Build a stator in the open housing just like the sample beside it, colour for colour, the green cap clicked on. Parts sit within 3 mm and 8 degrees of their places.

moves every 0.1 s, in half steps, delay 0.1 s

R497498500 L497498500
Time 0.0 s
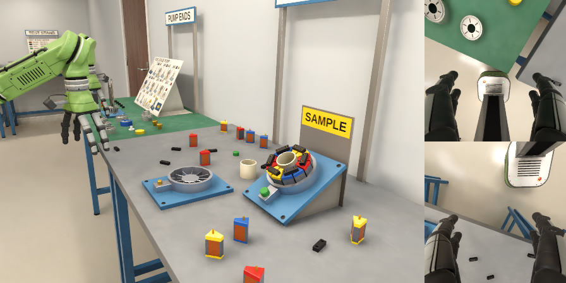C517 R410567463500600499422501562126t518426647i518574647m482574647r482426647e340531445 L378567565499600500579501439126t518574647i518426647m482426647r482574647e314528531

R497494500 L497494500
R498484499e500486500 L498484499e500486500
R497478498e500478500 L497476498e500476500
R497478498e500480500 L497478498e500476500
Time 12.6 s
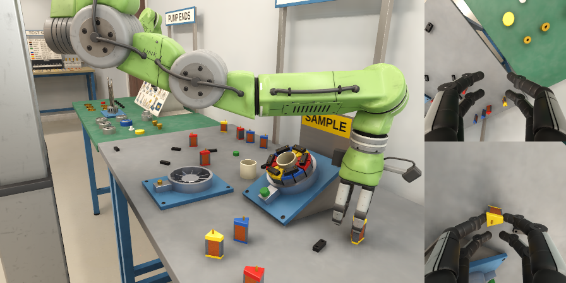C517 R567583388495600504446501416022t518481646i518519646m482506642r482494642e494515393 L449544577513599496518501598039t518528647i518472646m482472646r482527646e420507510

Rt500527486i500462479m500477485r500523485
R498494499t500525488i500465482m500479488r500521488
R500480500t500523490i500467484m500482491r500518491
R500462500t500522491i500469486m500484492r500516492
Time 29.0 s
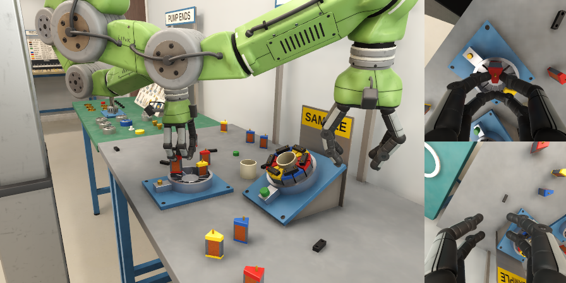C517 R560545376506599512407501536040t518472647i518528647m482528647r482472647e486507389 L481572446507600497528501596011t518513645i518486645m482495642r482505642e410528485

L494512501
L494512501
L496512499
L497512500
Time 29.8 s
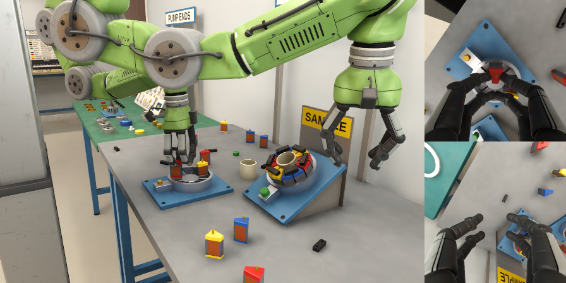C517 R559544377506599512407501536040t518472647i518528647m482528647r482472647e486507389 L481576447507600497529501596010t518514645i518487644m482495642r482505642e410529485

L496516499t500472484m500528481r500472481
Lt500470483i500535479m500529480r500471480
Lt500471483i500537477
L494512501t500471483
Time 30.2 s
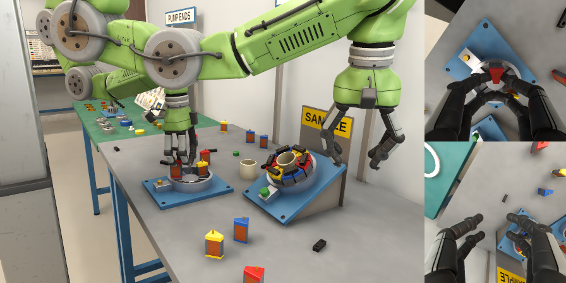C517 R559545377506599512407501536040t518472647i518528647m482528647r482472647e486507389 L481576447507600497529501596009t518514645i518488643m482495642r482505642e410529485

L494504501
L494494501
L496488499m500530479r500470479
L497482500
L497484500
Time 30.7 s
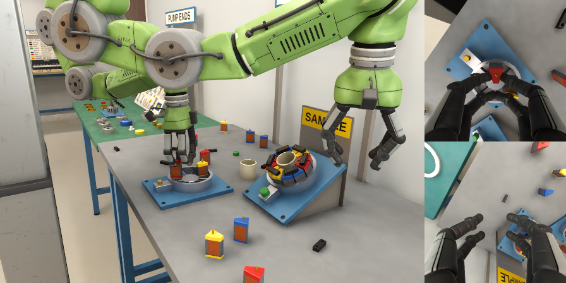C517 R560545376505599512407501536040t518472647i518528647m482528647r482472647e486507389 L481575446506600497528501596010t518514645i518488644m482495642r482505642e410529485

hold
Lt500471484m500529480r500471480
hold
hold
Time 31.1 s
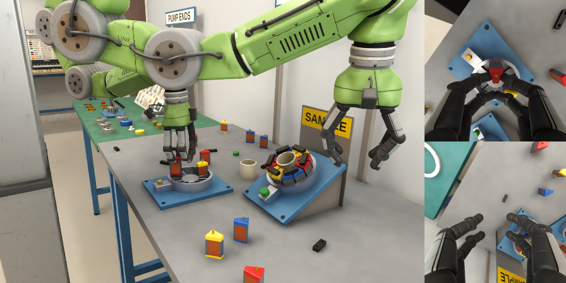C517 R560545377506599512407501536040t518472647i518528647m482528647r482472647e486507389 L480573447507600497528501596010t518513645i518488644m482495642r482505642e410528485

hold
Lt501472484i500537477m500528481r500472481
L498500503
hold
Lt500473485i500536478m500527482r500473482
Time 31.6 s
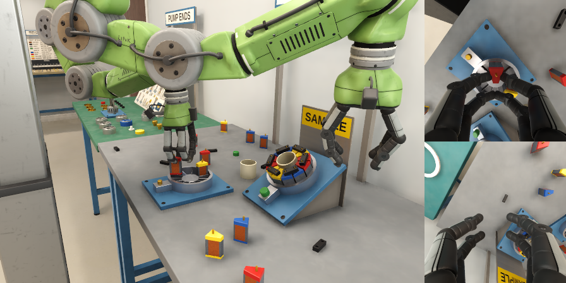C517 R560545376506599512407501536040t518472647i518528647m482528647r482472647e486507389 L481574447507600497528501596010t519513646i518488644m482495642r482505642e409528485

hold
hold
L496500502500502500500
L496502502
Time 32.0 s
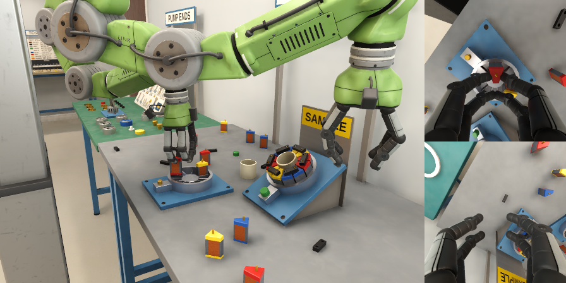C517 R560545377506599512407501536040t518472647i518528647m482528647r482472647e486507389 L481574447507600497529501596010t519514646i518488644m482495642r482505642e409528485

L498504503
L498506503
L496508502
L497512500
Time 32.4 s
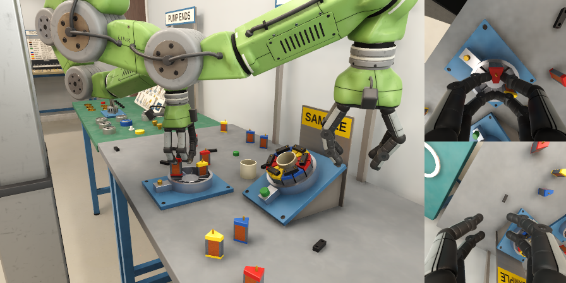C517 R560545377506599512407501536040t518472647i518528647m482528647r482472647e486507389 L481575447507600497529501596010t518514646i518488644m482495642r482505642e409529485

L497514500
L498514499
L497512500
L497508500
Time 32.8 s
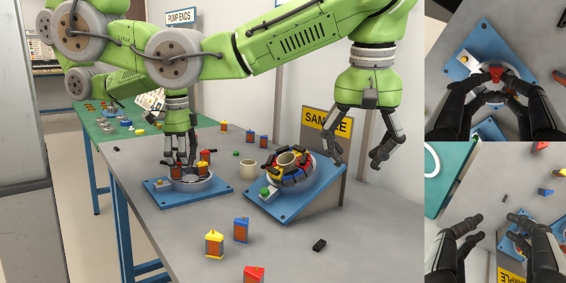C517 R560545377506599512407501536040t518472647i518528647m482528647r482472647e486507389 L481578447507600497529501596010t518513646i518488644m482495642r482505642e409530485

hold
hold
hold
L496502502t500486494i500520491m500515492r500485492
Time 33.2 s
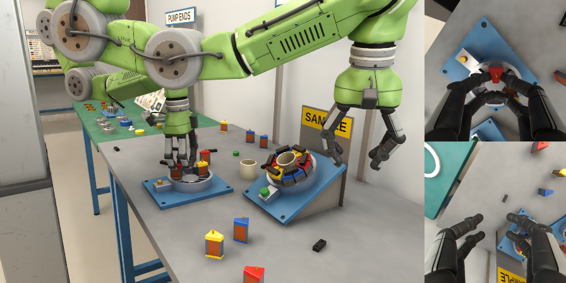C517 R560545376506599512407501536040t518472647i518528647m482528647r482472647e486507389 L481578447507600497529501596010t518513645i518488644m482495642r482505642e409530485

Lt500501500i500501500m500501500r500499500
Li500499500m500499500r500501500
Lt500501500i500499500m500499500r500501500
Lt500501500i500499500m500499500r500501500
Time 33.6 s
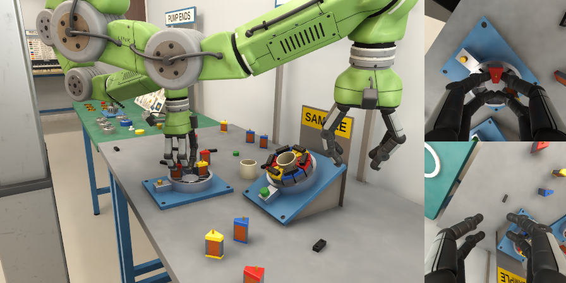C517 R560545376506599512407501536040t518472647i518528647m482528647r482472647e486507389 L481579447506600497529501596015t518515646i518485645m482493643r482507643e409530485

Lt500502500i500499500m500498500r500502500
Lt500507500i500494500m500491501r500510501
Li500491501m500489502r500512502
Lt500504501i500491502m500489503r500511503
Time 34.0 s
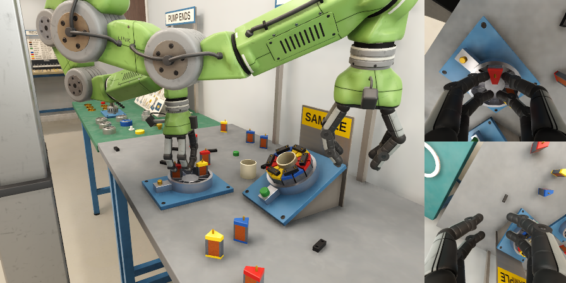C517 R560545377506599512407501536040t518472647i518528647m482528647r482472647e486507389 L481579447507600497529501596025t518521646i518480645m482486644r482514644e409530485

Li500497501m500492502r500507502
L500490500i500501501m500495502r500504502e504488498
L500470500i500502500
L507446500500502500500t500506500i500496500m500493501r500507501
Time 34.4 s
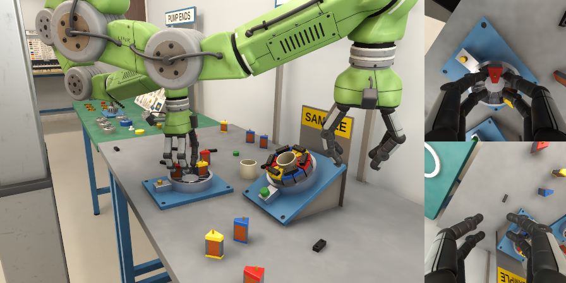C517 R560545377505599512407501536040t518472647i518528647m482528647r482472647e486507389 L481576447507600497529501596029t518522647i518477647m482478646r482522647e409528485

L519426501m500494500
L542420500500504500500
L569424500500508500500
L590436498502512501500
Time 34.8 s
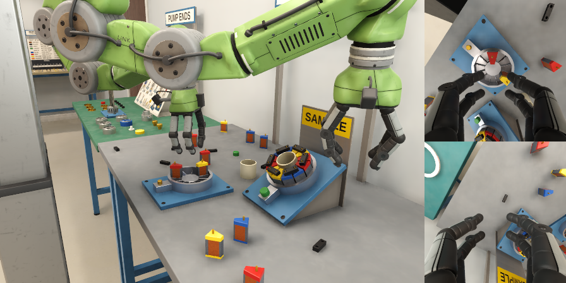C517 R559544377506599512407501536040t518472647i518528647m482528647r482472647e486507389 L490561447507600497533501594040t518528647i518473646m482472647r482527647e418522480

L601448496500516500500
L606454499500520500500
L607454507500522497500
L603456524500528497500
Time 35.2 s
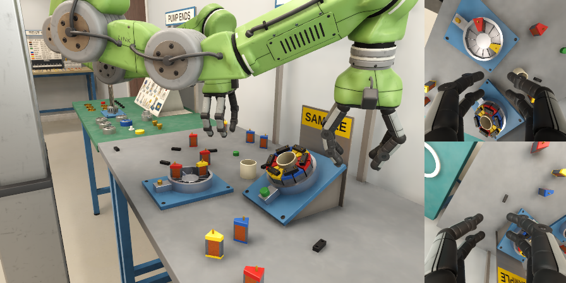C517 R560545376506599512407501536040t518472647i518528647m482528647r482472647e486507389 L512551447505600496545501589040t518528647i518472646m482472647r482528647e439514474

L595460538500532497500
L592460550500538497500
L589456558500544497500
L591450555500550497500
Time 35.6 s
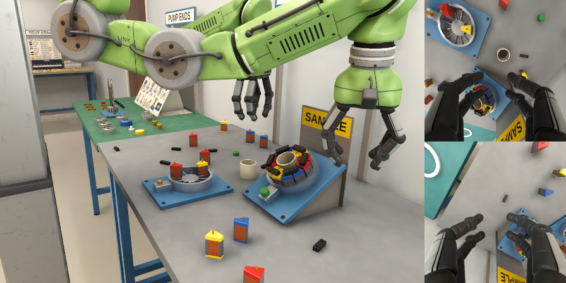C517 R560545377506599512407501536040t518472647i518528647m482528647r482472647e486507389 L531542457503600494567502574040t518528647i518472646m482472647r482528647e456503475

L590442542500556497500
L587464530500560497500
L580510522500562497500
L558558514500562497500
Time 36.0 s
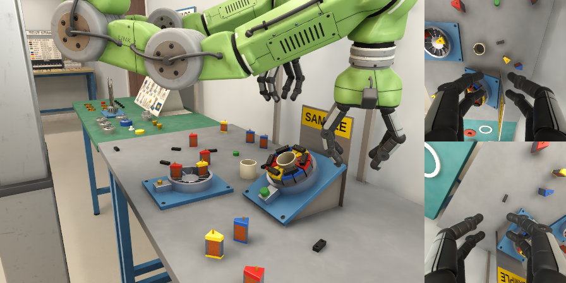C517 R560545377506599512407501536040t518472647i518528647m482528647r482472647e486507389 L549537464500600493592503540040t518528647i518472646m482472647r482528647e474490477

L530590506501562496500
L506608502499560494500
L497614500498554496500
L496606502500546497500
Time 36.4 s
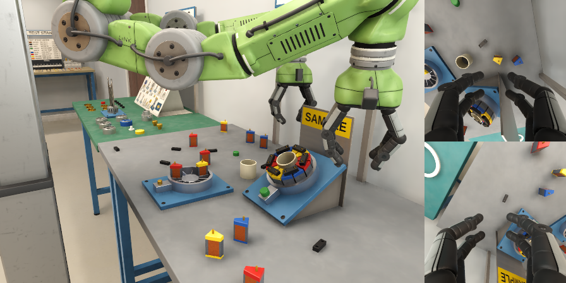C517 R560545377506599512407501536040t518472647i518528647m482528647r482472647e486507389 L553557465497600493600502499040t518528647i518472646m482472647r482528647e478495477

L497592500500534497500
L497572498500524497500
L498554496500512497500
L498532496500506497500
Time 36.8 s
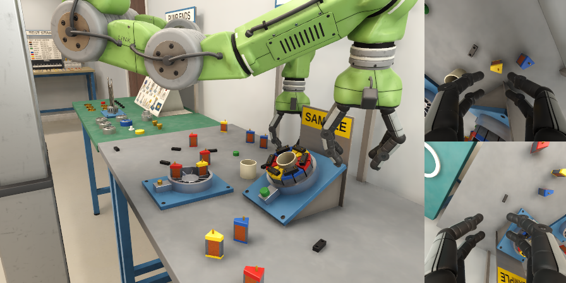C517 R560545377505599512407501536040t518472647i518528647m482528647r482472647e486507389 L553572466496600493598502480040t518528647i518472646m482472647r482528647e480499477

L496514499
L494502501500500497500
hold
L497498500
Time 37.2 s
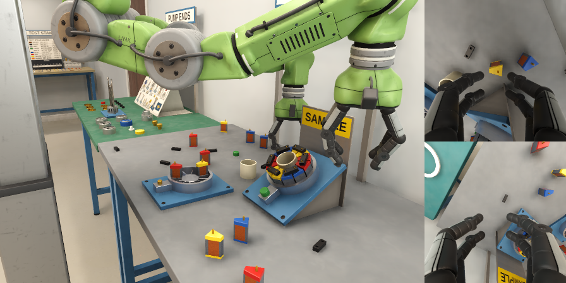C517 R560545377506599512407501536040t518472647i518528647m482528647r482472647e486507389 L553574465497600493598501480040t518528647i518472646m482472647r482528647e479500477

L498504499
L498512499
L497522500
L496528502
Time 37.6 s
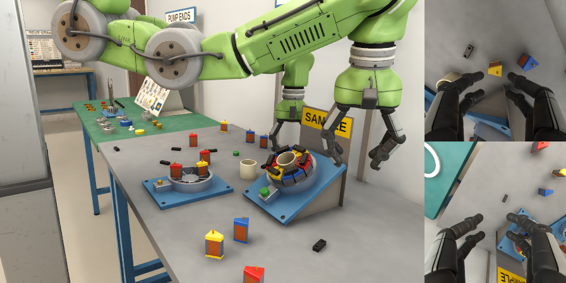C517 R560545376505599512407501536040t518472647i518528647m482528647r482472647e486507389 L553576465497600493598501480040t518528647i518472646m482472647r482528647e479500477

L496526502
L496520502
L494512501
hold
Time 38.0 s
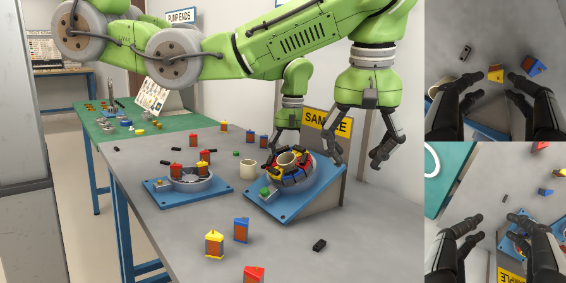C517 R560545377506599512407501536040t518472647i518528647m482528647r482472647e486507389 L553582465497600493598501480040t518528647i518472646m482472647r482528647e480501477

hold
L497498500
Lt500497500i500503500m500503500r500496500
Lt500491500i500508500m500508500r500491500
Lt500493500i500506500m500506500r500495500
Lt500491497i500513496m500513496r500486495
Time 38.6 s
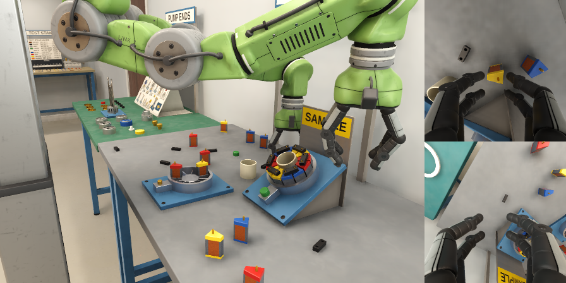C517 R560545376506599512407501536040t518472647i518528647m482528647r482472647e486507389 L553582465497600493598501480030t518523647i518477647m482476647r482523647e480501477

Lt500498500i500502500m500502500r500497500
Lt500500501i500499500m500503500r500496500
Lt500500501i500500501r500502501
Lt500487495i500520493m500517494r500483493
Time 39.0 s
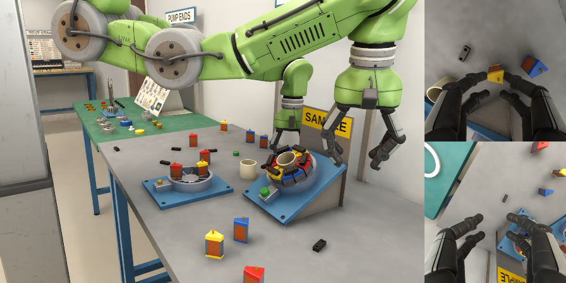C517 R560545377506599512407501536040t518472647i518528647m482528647r482472647e486507389 L553582465498600493598501480027t518521647i518478646m482482646r482517646e480501477

L496496499t500476488i500535483m500531484r500469483
L497482500t500472485i500538478m500533480r500467480
L497462500t500476488i500534482m500520488r500480488e497486500
L498440503i500534483m500520490r500481490
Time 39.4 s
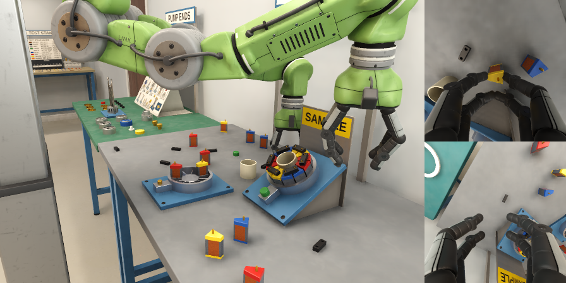C517 R560545377505599512407501536040t518472647i518528647m482528647r482472647e486507389 L554580465498600493598501480021t518518646i518481646m482494641r482504641e480500477

L495424504t500478490i500533484m500518491r500482491
L497406500t500478491i500532485m500517491r500483491
L498396499t500479492i500531486m500516492r500484492
L495388497t500481492i500529487m500515492r500486492
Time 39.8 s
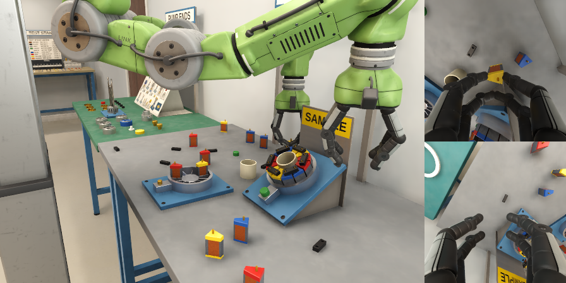C517 R560545377505599512407501536040t518472647i518528647m482528647r482472647e486507389 L554563465498600493598500480022t518518646i518481646m482494642r482505642e478495477

L486386495t500482492i500527488m500513493r500487493
L470386498t500483493i500525490m500511495r500489495
L448398500498500503500t500484494i500523491m500509496r500491496
L421440498489494505500t500485494i500522491m500508496r500492496
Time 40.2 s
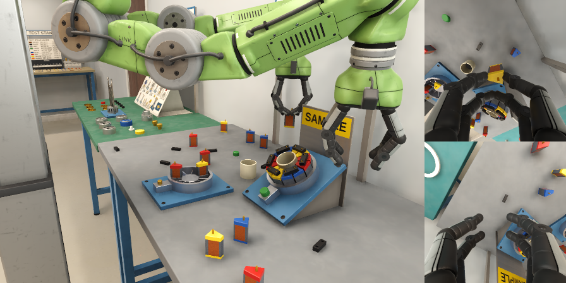C517 R560545376505599512407501536040t518472647i518528647m482528647r482472647e486507389 L550541465499600493598500480022t518518646i518480646m482494642r482505642e473488477

L396486495481486506500t500486495i500521492m500508497r500493497
L386522488475478507500t500487495i500520492m500507497e405550521
L390534479475476507500m500506497r500494497
L393538464482474504500t500487495i500519493m500506497
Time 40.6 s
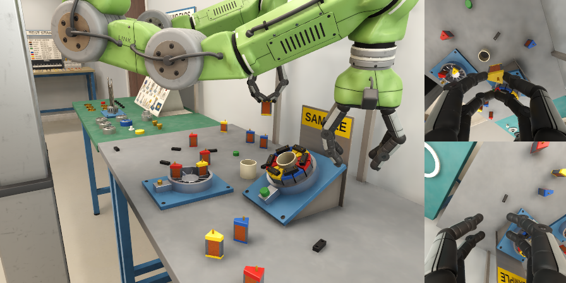C517 R559544377505599512407501536040t518472647i518528647m482528647r482472647e486507389 L530538462498598479600500491022t518519647i518480646m482493643r482505642e454497481

L395538450493472503500t500488496m500505498r500495498
L397542442508472503500i500518494
L400546441518474506500
L407554451523476506500t500488496i500517494m500504498r500496498
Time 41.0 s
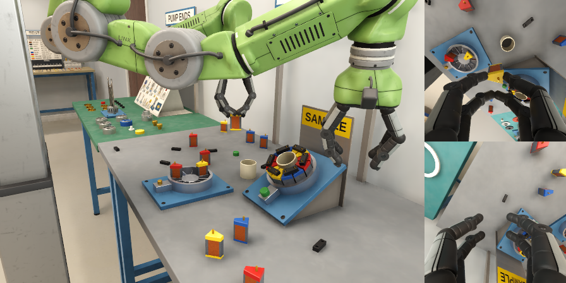C517 R560545377505599512407501536040t518472647i518528647m482528647r482472647e486507389 L512545453502597476600500508023t518519647i518480646m482493643r482505643e438506479

L417560465523480506500t500489496i500516494
L441562480517488504500m500503498r500497499
L464560489508494503500t500490496i500515495m500503499r500498499
Re500498500 L483548493503498502500e490530500
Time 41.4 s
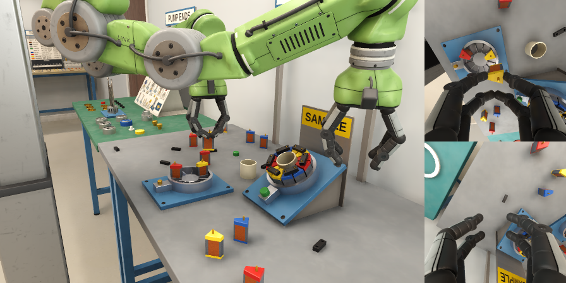C517 R559545376505599512407501536040t518472647i518528647m482528647r482472647e486507389 L496557445501600491597500522023t518519647i518480646m482493643r482506643e425513478

L492534497m500503499
hold
L497502500t500489496i500516494m500504498r500496498
hold
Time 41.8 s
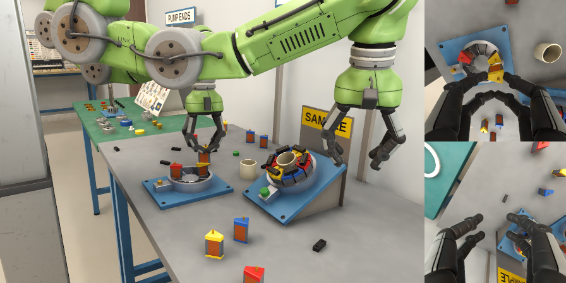C517 R560545377505599512407501536040t518472647i518528647m482528647r482472647e486506389 L494565444500600493597501523023t518519647i518480647m482493643r482506643e424517478

hold
L496500499
L497502498
L497504498
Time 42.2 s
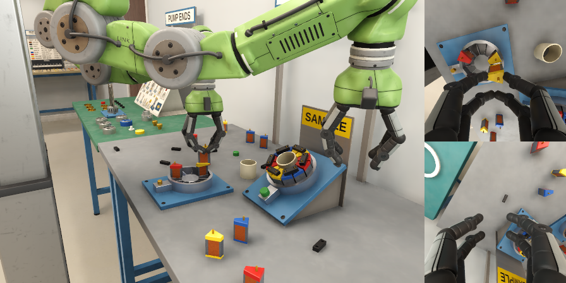C517 R560545377506599512407501536040t518472647i518528647m482528647r482472647e486506389 L494566444500600493597501523023t518519647i518480646m482493643r482506642e424517478

L496506499
L496510502
L496516502
L497520500
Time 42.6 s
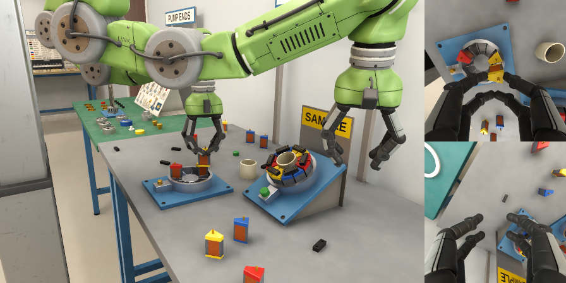C517 R560545376505599512407501536040t518472647i518528647m482528647r482472647e486506389 L494568444500600493597501523023t518519647i518480646m482493643r482506642e424518478

L500522500t500488496i500517494m500505498r500496498
L500518500
L498516499
L497512500
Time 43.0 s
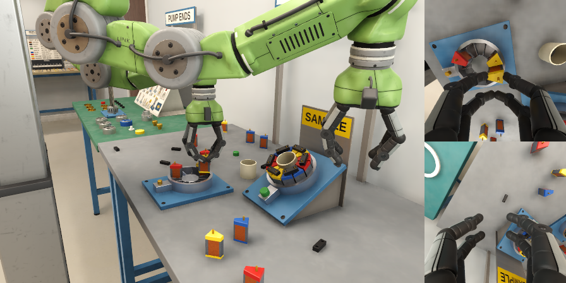C517 R560545376505599512407501536040t518472647i518528647m482528647r482472647e486506389 L494572443500600493597501523023t518519647i518480646m482493643r482506642e424520478

L499510502
L498510503t500489496i500516494m500503499r500497499
L496512502
L497514500
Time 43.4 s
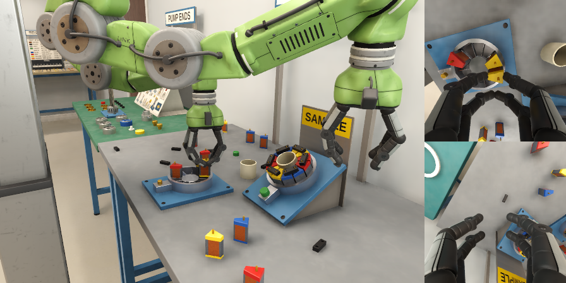C517 R560545376506599512407501536040t518472647i518528647m482528647r482472647e486506389 L494575444500600493597501523023t518519647i518480646m482493643r482506643e423521479

L499514502
L497512500
L497508500
L497504500
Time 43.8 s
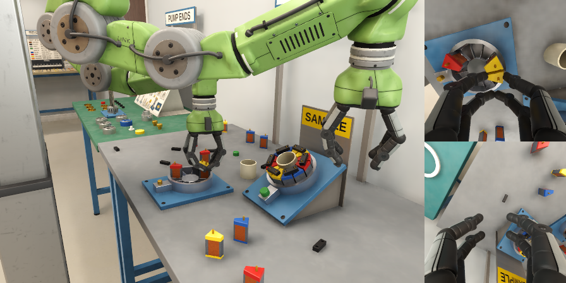C517 R560545377506599512407501536040t518472647i518528647m482528647r482472647e486506389 L494578443500600493597501523023t518519647i518480646m482493643r482506643e423522479

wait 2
L497504500t500492498i500512496m500503499r500498499
Lt500497499i500504499m500501500r500499500
Lt500501500i500499500m500499500r500501500
Lt500502500i500499500m500499500r500501500
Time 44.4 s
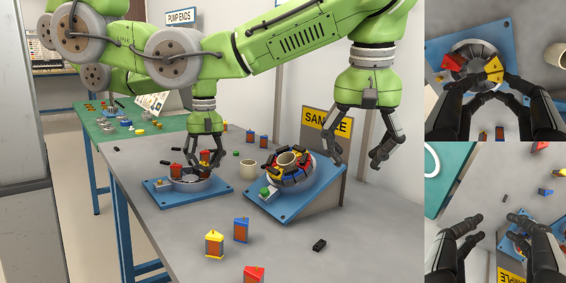C517 R560545377506599512407501536040t518472647i518528647m482528647r482472647e486506389 L494578444501600493597501523024t518519647i518479647m482493643r482506643e423522478

Lt500502500i500499500m500498500r500502500
Lt500502500i500498500m500497500r500503500
Lt500505500i500495500m500491501r500509501
Lt500505500i500493500m500486502r500515503
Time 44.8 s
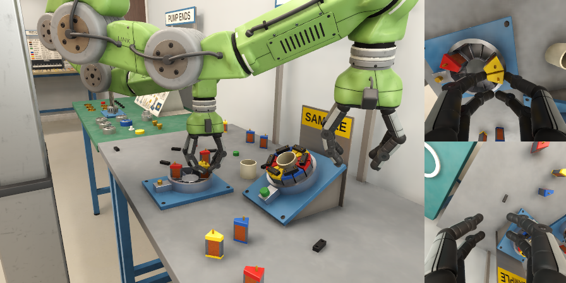C517 R560545376505599512407501536040t518472647i518528647m482528647r482472647e486506389 L494579443500600493597501523029t518522647i518477647m482490643r482509643e423522479

L497498500i500496500m500487503r500514503
Li500499500m500490502r500511502
Li500501500r500506501
hold
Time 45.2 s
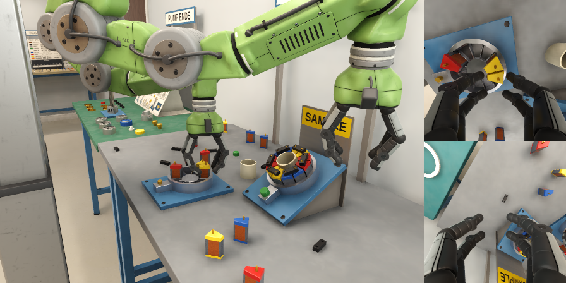C517 R560545377506599512407501536040t518472647i518528647m482528647r482472647e486506389 L494578443500600493597501523038t518527647i518473647m482476646r482524646e424522478

L497496500
L496476502m500499500
L499454509498496499500t500501500i500499500m500498500r500502500
L508440527497486498500m500498500
